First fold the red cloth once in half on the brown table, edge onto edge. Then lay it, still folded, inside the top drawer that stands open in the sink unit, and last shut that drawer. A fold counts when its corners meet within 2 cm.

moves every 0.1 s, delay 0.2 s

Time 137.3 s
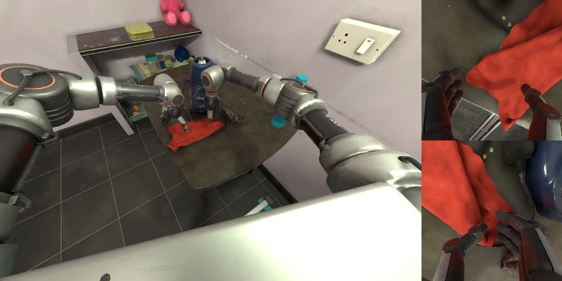C554 R505636394500600500521500598014t500483645i523515646m500515646r477514647e571570344 L458636379497600502587503451109t500564645i523438647m500438646r477438647e413544314 E488553

R500499501t500496500i500504500m500504500r500505500 L499499501t500496500i500505500m500505500r500504500
R500497501t500492500i500508500m500508500r500508500 L497497502t500490500i500510500m500510500r500510500
R500495501r500508500 L495495503500500499500t500489500i500512500m500512500r500512500
R501494502 L494494503t500491500i500512500m500512500r500512500
R501493502 L494494503499500499500t500494500i500512500m500512500r500512500
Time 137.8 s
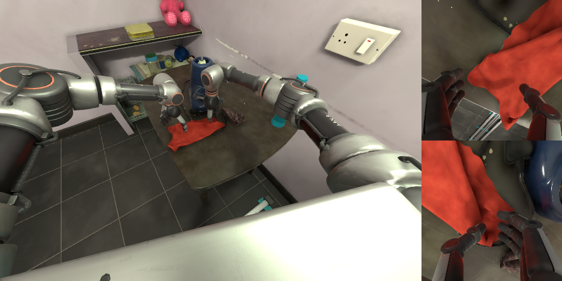C554 R505635395500600500521500598025t500478645i523521646m500521646r477521647e571569344 L457635380498600502587503451094t500557645i523446647m500446646r477446647e412544314 E488553

R500493502 L494493504t500495500i500512500m500512500r500512500
R500493503 L494493504t500494499i500512500m500512500r500512500
R500493503 L494493504500500499500t500492499i500512500m500512500r500512500
R501493502 L494494503t500491500i500512500m500512500r500512500
R501494502 L494494503499500499500t500490500i500512500m500512500r500512500
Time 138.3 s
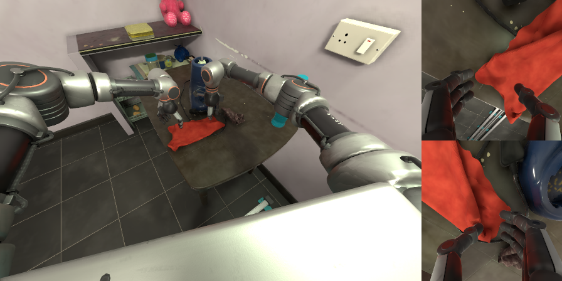C554 R505631396500600500521500598029t500476645i523523646m500523647r477523647e571567345 L454631382499600501587501451069t500549645i523463647m500463646r477462647e411543314 E488553

R501495502 L495495503t500490500i500505500m500505500r500505500
R500496501 L496496502t500488500i500505500m500505500r500505500
L497498501t500488500i500503500m500503500r500503500
Lt500488500
Lt500497500i500503500m500503500r500503500
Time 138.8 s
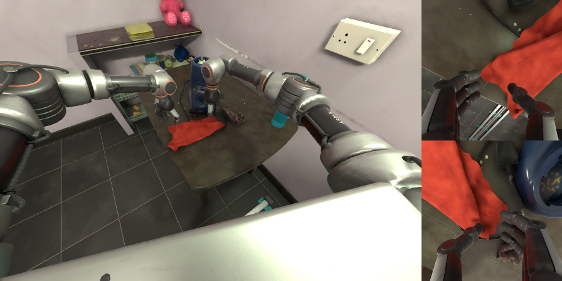C554 R506629397500600500521500598030t500476645i523523646m500523647r477523647e571566345 L451629383500600500587500451044t500535645i523473647m500473647r477473647e410542313 E488553

Lt500498500i500501500m500501500r500501500
R500501501t500497500i500503500m500503500r500502500 Lt500499500
R499506503t500492500i500508500m500508500r500508500 Lt500493498i500502499m500502499r500503499
R497513506 Lt500497500i500499500m500499500r500499500
R496520509500499500500 Lt500497500i500501500m500501500r500501500
R495524510 Li500499501m500499501r500499501
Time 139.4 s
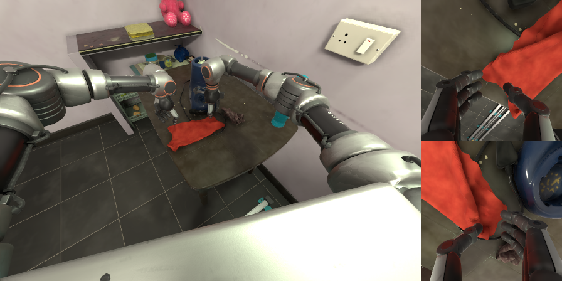C554 R505630397500600500521500598034t500473645i523525646m500525647r477525647e570566345 L451629383500600500587500451036t500529645i523476646m500476646r477475647e410542313 E488553

R497523508501499500500 Li500499500r500499500
R498518504 Li500499500
R499513501
R500509500
R500505500
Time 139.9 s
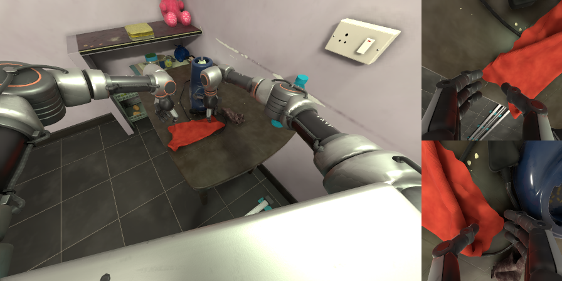C554 R504641401500600500520500598045t500468645i523531646m500531647r477531647e563571344 L451629383500600500587500451034t500526645i523475647m500475647r477475647e410542313 E488553

R500502501500500500500
hold
Rt500499500
hold
hold
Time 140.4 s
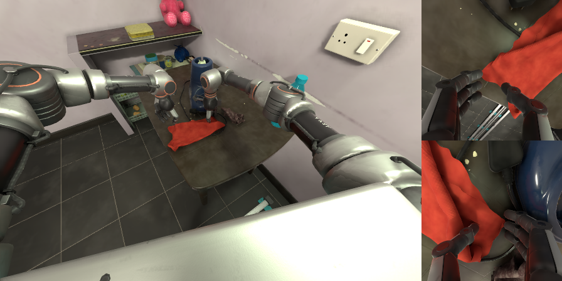C554 R503643402500600500520500598045t500468645i523531646m500531647r477531647e562572344 L451629383500600500587500451033t500526645i523475647m500475647r477475647e410542313 E488553

hold
R500502499t500504500i500496500m500496500r500495500
R500501498t500505500i500495500m500495500
R500501497r500494500
R500501497t500504500i500495500m500495500r500494500
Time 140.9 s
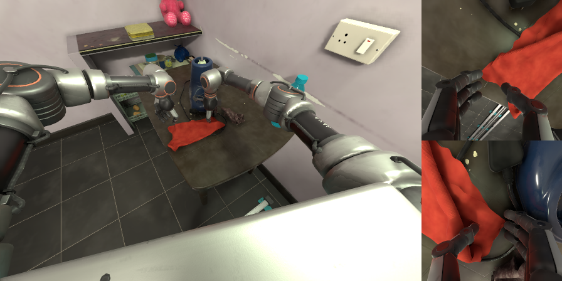C554 R503643401500600500520500598043t500469645i523530646m500529647r477529647e562572344 L451629383500600500587500451033t500526645i523475647m500475647r477475647e410542313 E488553

R500501497t500504500i500495500m500495500r500495500
R500501497t500504500i500495500m500495500r500495500
R499501497t500504500i500495500m500495500r500494500
R499501497t500504500i500495500m500495500r500495500
R500501497t500504500i500495500m500495500r500494500
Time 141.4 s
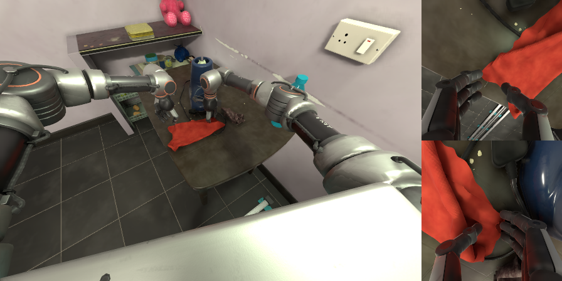C554 R503643399500600500520500598029t500475644i523522646m500521647r477521647e564572344 L451629383500600500587500451033t500526645i523475647m500475647r477475647e410542313 E488553

R500501497t500504501i500495500m500495500r500494500
R500501498t500504501i500495500m500495500r500494500
R500501498t500504501i500495500m500495500r500494500
R500501497t500504500i500495500m500495500r500494500
R500502497t500505500i500495500m500495500r500494500
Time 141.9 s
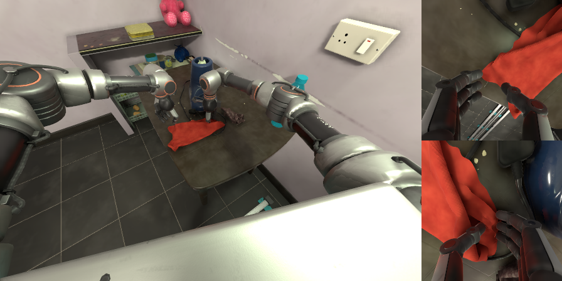C554 R503643398500600500520500598016t500481645i523515646m500515647r477513647e565572344 L451629383500600500587500451033t500526645i523475647m500475647r477475647e410542313 E488553

R500502497t500505500i500495500m500495500r500494500
R499501497i500495500m500495500r500494499
R499501498t500504500i500495500m500495500r500494499
R500501498t500504501i500495500m500495500r500494500
Rt500504500i500495500m500494500
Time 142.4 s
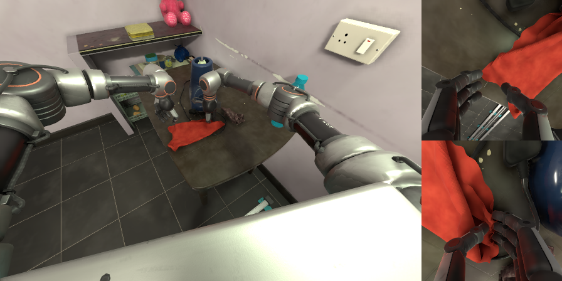C554 R502643396500600500520500598003t500487645i523508647m500508647r477504647e566573344 L451629383500600500587500451033t500526645i523475647m500475647r477475647e410542313 E488553

Rt500504500i500495500m500494500r500497500
R500502500t500505500i500495500m500493499
Rt500502499i500499499m500496498
Rt500508497i500497498m500493497r500496498
Rt500513494i500495497m500490495r500494497
Rt500515493i500494498m500488495r500493497
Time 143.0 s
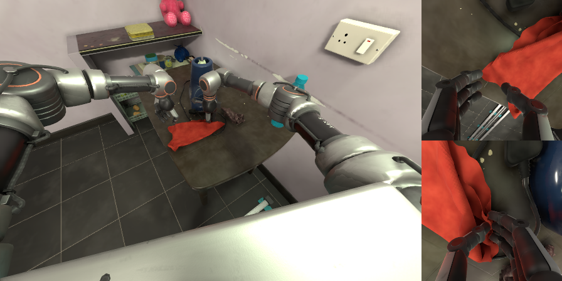C554 R502642396500600501520500598000t500489646i523502646m500507648r477500647e566573344 L451629383500600500587500451033t500526645i523475647m500475647r477475647e410542313 E488553

Ri500495498
hold
hold
hold
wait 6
R500501500t500513494i500501500m500490496r500501500
